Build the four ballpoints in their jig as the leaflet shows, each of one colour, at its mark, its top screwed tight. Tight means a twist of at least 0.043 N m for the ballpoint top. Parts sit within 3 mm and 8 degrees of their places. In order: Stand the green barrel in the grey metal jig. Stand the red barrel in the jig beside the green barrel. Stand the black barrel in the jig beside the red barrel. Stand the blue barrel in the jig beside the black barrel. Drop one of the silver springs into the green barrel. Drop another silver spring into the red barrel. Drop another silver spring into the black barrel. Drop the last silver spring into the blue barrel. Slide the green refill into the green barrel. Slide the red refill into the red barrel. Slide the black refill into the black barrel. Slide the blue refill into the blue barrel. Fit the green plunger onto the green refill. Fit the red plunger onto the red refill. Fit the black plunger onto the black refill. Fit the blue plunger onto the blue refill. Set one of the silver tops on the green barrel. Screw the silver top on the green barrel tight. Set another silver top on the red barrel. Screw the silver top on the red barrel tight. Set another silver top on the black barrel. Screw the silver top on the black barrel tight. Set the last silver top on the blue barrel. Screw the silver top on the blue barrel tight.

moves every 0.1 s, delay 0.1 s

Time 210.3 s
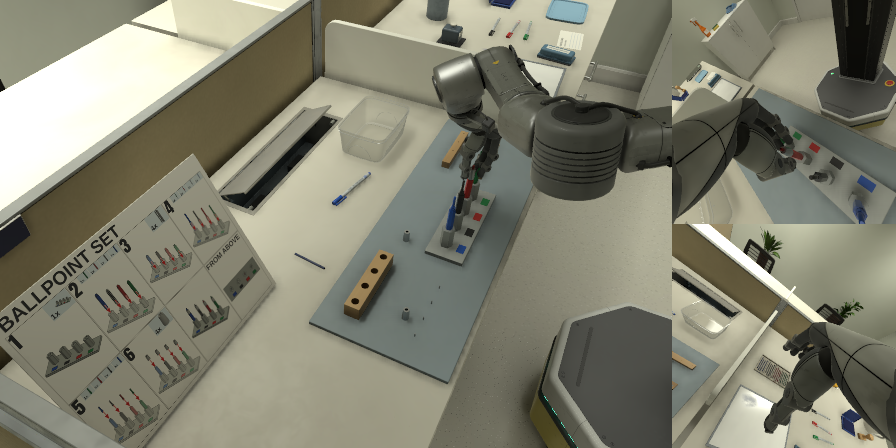C543 R620607600500600500411500546104t509490633i525612635m507613635r489613631e718589618 L571678488488599488428483433021t516468634i526431635m506431636r489456570e576600400

L500499499502442500500i499500500
L501499500502444500500e509514474
L502499500501445501500
L501500499501444501500
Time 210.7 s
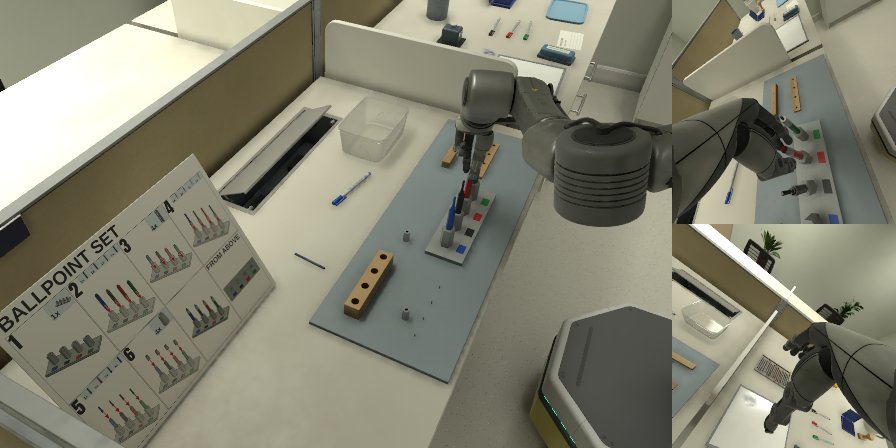C543 R620607600500600500411500546104t509490633i525612635m507613635r489613631e718589618 L571677488499599483490483402021t516468634i525431635m506431636r489457571e579600387

L500500500501441501500
L500499500501440501500
L500499500500439502500
L499499499500440502500
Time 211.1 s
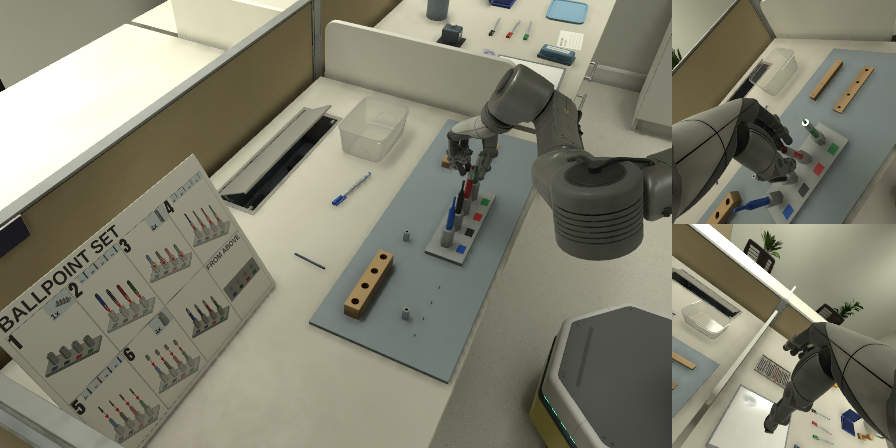C543 R620607600500600500411500546104t509490633i525612635m507613635r489613631e718588618 L571677488513599489572483433021t516468634i525431635m506431636r489457571e581612386

L500499499500444501500t500498500i500502500m500503500e495519534
L501499500499463501500t501495500i500505500m500506500
L501499500t501495500
L501499499499497501500t501495500i500505500m500506500
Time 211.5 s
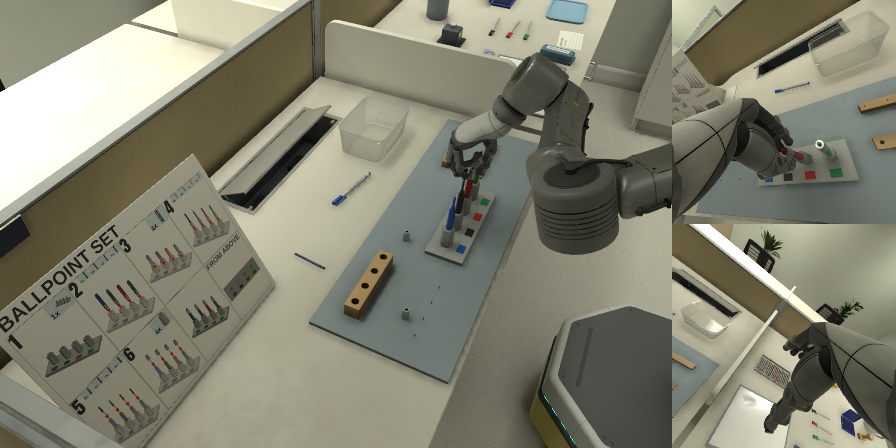C543 R620608600500600500411500546104t509490633i525612635m507613635r489613631e718589618 L571678488516599499598484490014t516464634i525434636m506435636r489457571e580620396

Lt501496500i500505500m500506500
Lt501496500i500505500m500506499
Lt500501500i500506500m500500499
Lt500495498i500502499m500503498
